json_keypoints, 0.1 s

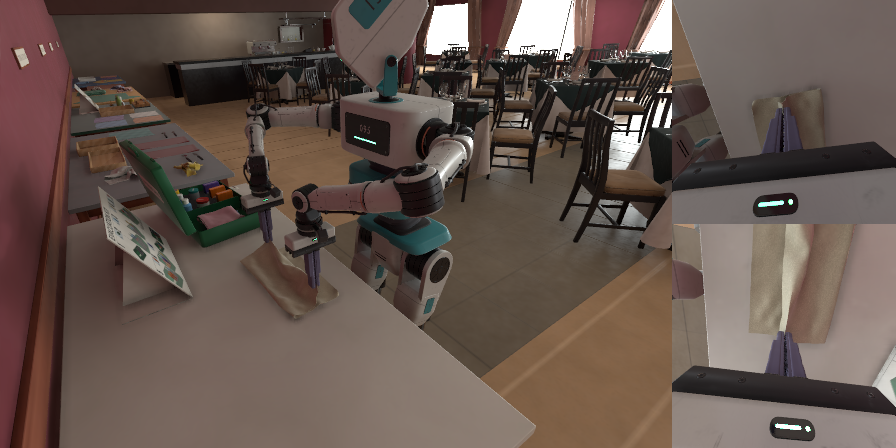R 413 -199 876, 0 0 -100, 100 -1 0, 2. L 419 107 877, 0 0 -100, 100 -2 0, 2. Base. Camera 820 818 1500, -49 -73 -48, -82 58 -3
{"right": {"points": [412.7, -199.5, 995.8, 401.9, -199.2, 875.8, 424.4, -199.6, 875.9]}, "left": {"points": [419.6, 107.4, 996.6, 430.6, 106.9, 876.6, 408.2, 107.3, 876.6]}, "base": [0.0, 0.0, 0.000]}

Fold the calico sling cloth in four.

{"right": {"points": [395.3, -200.3, 973.1, 385.3, -200.0, 853.1, 405.9, -200.3, 853.2]}, "left": {"points": [402.1, 107.0, 974.2, 411.6, 106.5, 854.2, 391.6, 106.8, 854.3]}}
